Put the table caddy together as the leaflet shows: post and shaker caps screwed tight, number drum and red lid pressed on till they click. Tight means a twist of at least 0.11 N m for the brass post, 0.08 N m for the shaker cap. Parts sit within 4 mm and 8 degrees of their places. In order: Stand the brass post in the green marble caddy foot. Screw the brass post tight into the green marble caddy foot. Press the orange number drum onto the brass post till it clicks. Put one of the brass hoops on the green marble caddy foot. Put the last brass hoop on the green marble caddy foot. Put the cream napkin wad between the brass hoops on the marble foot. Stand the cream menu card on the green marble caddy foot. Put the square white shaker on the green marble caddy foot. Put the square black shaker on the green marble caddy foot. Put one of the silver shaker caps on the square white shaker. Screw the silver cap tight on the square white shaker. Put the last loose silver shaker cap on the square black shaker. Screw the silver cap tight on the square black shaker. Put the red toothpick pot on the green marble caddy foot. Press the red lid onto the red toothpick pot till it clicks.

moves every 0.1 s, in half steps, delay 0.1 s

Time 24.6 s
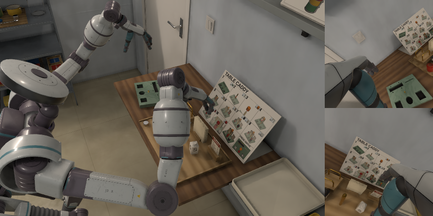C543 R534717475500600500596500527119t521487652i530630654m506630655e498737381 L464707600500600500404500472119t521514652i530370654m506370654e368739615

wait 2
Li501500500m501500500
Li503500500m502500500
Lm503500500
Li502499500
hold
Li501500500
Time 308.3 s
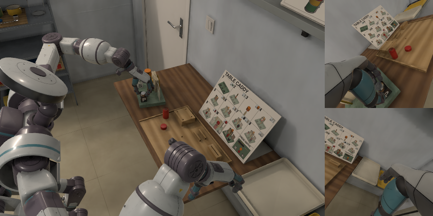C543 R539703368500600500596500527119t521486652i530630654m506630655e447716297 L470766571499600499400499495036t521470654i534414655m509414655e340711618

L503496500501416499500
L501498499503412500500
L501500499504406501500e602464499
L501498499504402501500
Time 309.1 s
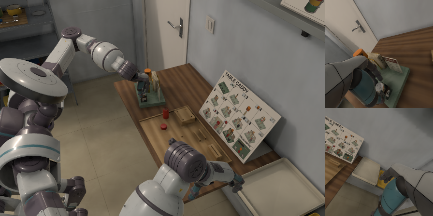C543 R539704368500600500596500527119t521486652i530630654m506630655e447716297 L471765571501600499480499402036t521470654i534414655m509414655e376700615

L500498500503474503500
hold
hold
hold
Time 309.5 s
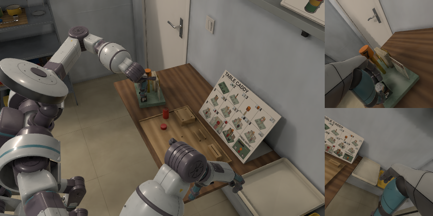C543 R539703368500600500596500527119t521486652i530630654m506630655e447716297 L471765571501600500497500400036t521470654i534414655m509414655e381699614

L501500501501502501500t500495500i500504500m500504500
L501502501t500494500i500505500m500506500
L500502500500502500500t500494500i500506500
L499502499500502500500t500500499i500506500m500506500
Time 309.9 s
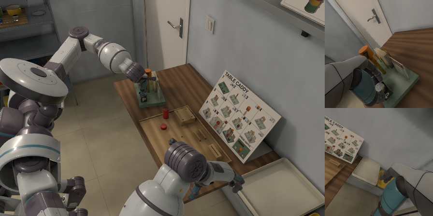C543 R539704368500600500596500527119t521486652i530630654m506630655e447716297 L471765571500600500496500400027t521466654i534418655m509418655e381699614

L499502499500504500500t500499500i500501500m500501500
L501502499500504500500t501492498i499502499m500502498
L501500499500504500500t501486497i499504499m500503498
L500500500500506500500t501483496i499507498m500506498
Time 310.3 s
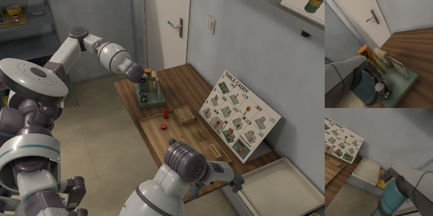C543 R539704368500600500596500527119t521486652i530630654m506630655e447716297 L471766571500600500494500400026t521466654i534420655m509420655e380700614

L499500501500512500500t501486496m500507498
L499498501500520500500t501486496
L499498501500538500500i499508498e459500508
L500498500499556499500
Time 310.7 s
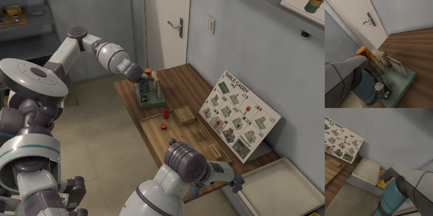C543 R539704368500600500596500527119t521486652i530630654m506630655e447716297 L471766571499600501481500402023t521463653i534420655m509420655e375700615

L497500500499576499500
L497500500499588499500
L497500503499594499500e381530510
L499500501499594499500
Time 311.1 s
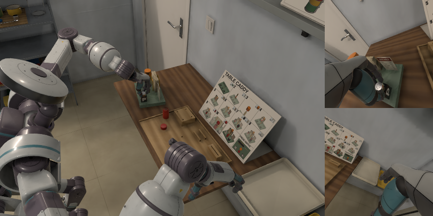C543 R539703368500600500596500527119t521486652i530630654m506630655e447716297 L471766571499600501431500428023t521463653i534420655m509420655e355705618

L499498501497590497500
L499500501496584499500
L500500503496574499500
L501500501496566499500
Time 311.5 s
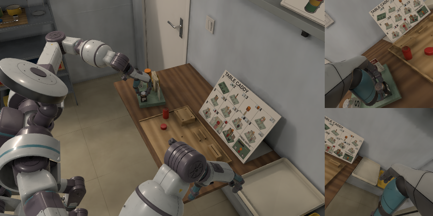C543 R539704368500600500596500527119t521486652i530630654m506630655e447716297 L471766571499600501401499484023t521463653i534420655m509420655e341710618

L501500501496562499500
L500500503497562500500
L500500503497562500500
Re499500499 L501500501497562500500e516490501
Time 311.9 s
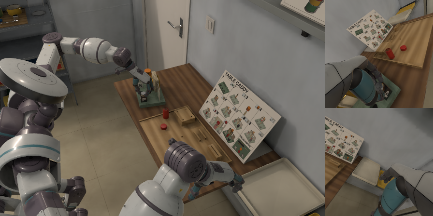C543 R539703368500600500596500527119t521486652i530630654m506630655e447716297 L471766571499600501405499531023t521463653i534420655m509420655e340711618

L501500501497560500500
L500498500499560501500
L501500499499562501500
L501500499499562501500
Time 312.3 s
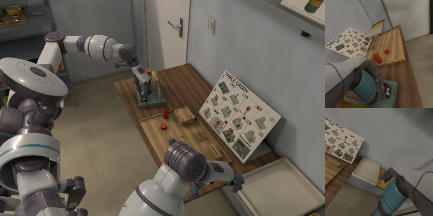C543 R539704368500600500596500527119t521486652i530630654m506630655e447716297 L471766571500600501424499565023t523463653i534420655m509421654e344709618

Re499500499 L501500499499562501500e555484501
Re506508503 L499500499499562501500t497486497
L500500500499552501500e552490498
L501502499500534503500
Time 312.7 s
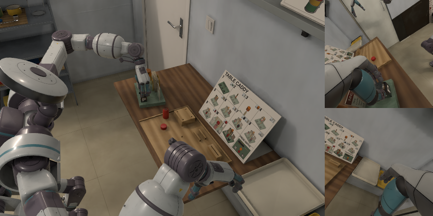C543 R539704368500600500596500527119t521486652i530630654m506630655e448717297 L471766571501600500465501594022t525463653i534421655m508422654e357708618

R500500500 L500500500500498500500t494487496
hold
hold
hold
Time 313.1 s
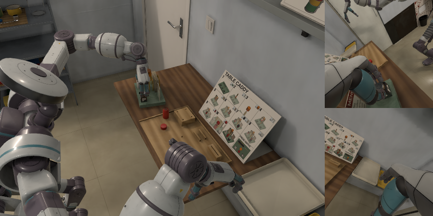C543 R539704368500600500596500527119t521486652i530630654m506630655e447716297 L471765571501600499468501595021t524463653i534421655m508421654e357707618

hold
L500502500500502500500t495488496i499506498m501505498
Lt498495498i499503499m500502499
Lt500501500i500499500m499500500
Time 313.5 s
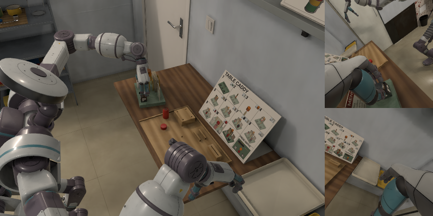C543 R539704368500600500596500527119t521486652i530630654m506630655e447716297 L471765571501600499468501595022t524463653i534421655m509421654e357707618

L500500500m500499500
L500498500i500499500
L500494500t499500500i500499500m500498500
L501482496t500501500i500498500m500498500
L506466491t499505500i500494500m500494500
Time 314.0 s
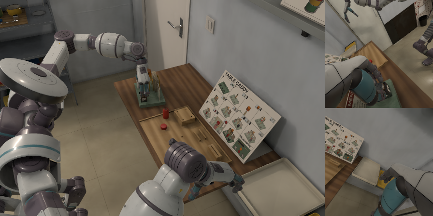C543 R539704368500600500596500527119t521486652i530630654m506630655e447716297 L471765571501600499468501595026t524465653i534419655m508419654e357707618

L517452480500500494500t498508500i500492500m501491500
L531448466500498492500t498510500i500490500m501490500
L549454450498498490500
L563466439498500490500t499504500e555478492
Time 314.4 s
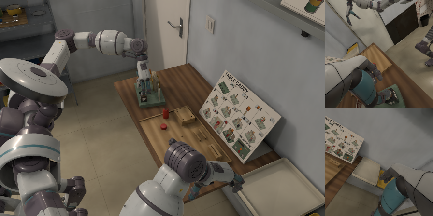C543 R539704368500600500596500527119t521486652i530630654m506630655e447716297 L476754566505600499468502595045t522474653i534409655m509409654e362704618

L570478431498500487500e559478491
L571486427500500486500i499500500e561484489
L570492429498500484500e562490488
L564502431497500486500e558490487
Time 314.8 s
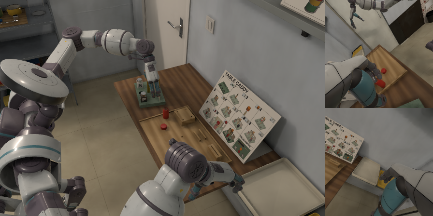C543 R539704368500600500596500527119t521486652i530630654m506630655e448717297 L491750551513599499468505595049t522476653i534407655m509407654e376700615

L556516440497500486500
L546532450498500487500
L529540467
L513544484499500496500
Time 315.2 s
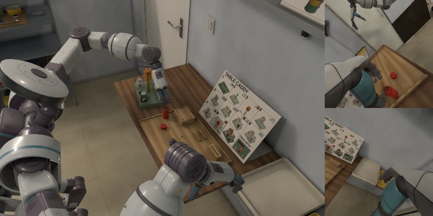C543 R539704368500600500596500527119t521486652i530630654m506630655e448717297 L502753539521598498469509595049t522477653i533407655m509407654e384700613

L501528496
L499512499
hold
L500500500
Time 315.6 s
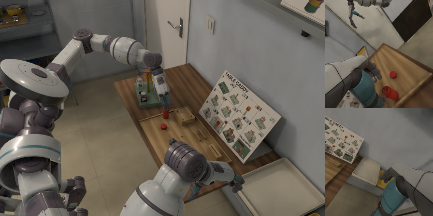C543 R539704368500600500596500527119t521486652i530630654m506630655e448717297 L504759537522597497469510595049t522477653i533407655m509407654e386703613

L500502500
L501518501499498499500e500500500
L504536501
L504546501
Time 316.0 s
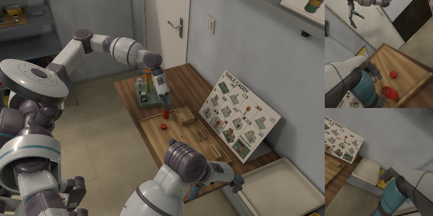C543 R539704368500600500596500527119t521486652i530630654m506630655e448717297 L504761537523597497468511594049t522477653i533407655m509407654e386703613

L503548500
L501540499
L500528500
L500512500
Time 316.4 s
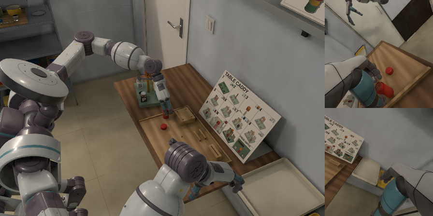C543 R539704368500600500596500527119t521486652i530630654m506630655e448717297 L505771537523597497468511594049t522477653i533407655m509407654e387707613

hold
L499500499
hold
L500500500t500498500i500502500m500501500
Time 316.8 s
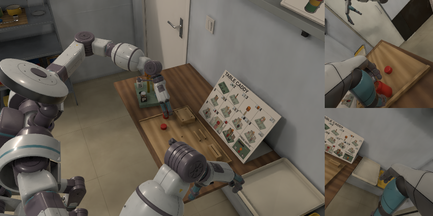C543 R539704368500600500596500527119t521486652i530630654m506630655e448717297 L504772537523597497468511594049t522477653i533407655m509407654e387707613

Lt500494500i500505500m500505500
Li500505500
Lt499495500i500505500m500505500
Lt499496500i500505500m500505500
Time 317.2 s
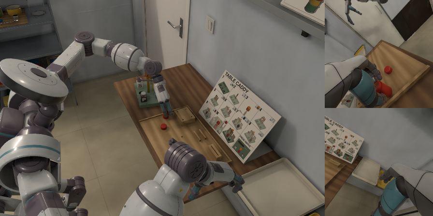C543 R539704368500600500596500527119t521486652i530630654m506630655e448717297 L504772537523597497468511594039t522471653i533412655m509412654e387707613

Lt500496500i500505500m500505500
Lt500495500i500505500m500505500
Lt500499500i500506500m500505500
Lt500497499i500502499m500501499
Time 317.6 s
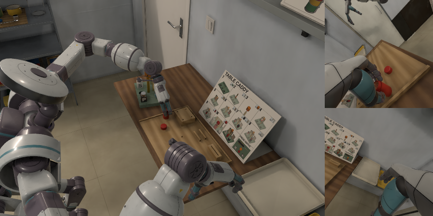C543 R539704368500600500596500527119t521486652i530630654m506630655e448717297 L504772537523597497468511594031t521468654i533417655m509417655e387707613

Lt501491498i500503499m500502499
Lt502484496i499504498m500504498
Li499506498
Lt501486497i499508498m499507498
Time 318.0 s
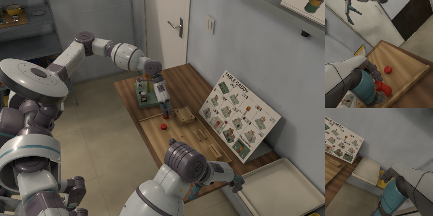C543 R539704368500600500596500527119t521486652i530630654m506630655e448717297 L504772537523597497468511594029t522466653i534418655m509417654e387707613

hold
hold
L499484501m500506498e497486500
L494466503
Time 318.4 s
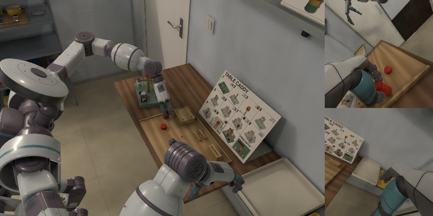C543 R539704368500600500596500527119t521486652i530630654m506630655e448717297 L504771537523597497468511594028t522467653i534418654m509418654e387706613

L483450509500504500500
L469444517500510500500
L444448526500516500500e453492513
L423456533501522501500e437496513
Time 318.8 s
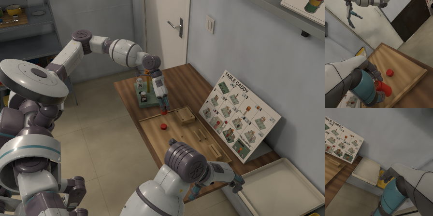C543 R539704368500600500596500527119t521486652i530630654m506630655e448717297 L499761540523597496473511596028t521467653i534418654m509418654e380704615

L411466536501526501500e429506515
L407472538499526501500e427510512
L409478545499526501500e427508509
L411482553500526503500
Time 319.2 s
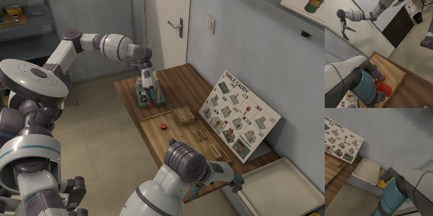C543 R539704368500600500596500527119t521486652i530630654m506630655e448717297 L480754547523597492491511599028t521467653i534419654m509418654e363706618

L417484562500526503500
L426480570500526503500
L451476581501526504500
L481472591501528504500
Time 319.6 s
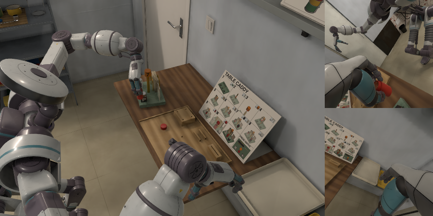C543 R539704368500600500596500527119t521486652i530630654m506630655e448717297 L463749561522597488510510599028t521467653i534419654m509418654e352708618

L507478599501528504500e534488497
L519490600501526504500e547486498
L522522589501526504500e551492497
L518554571501526501500e547502498
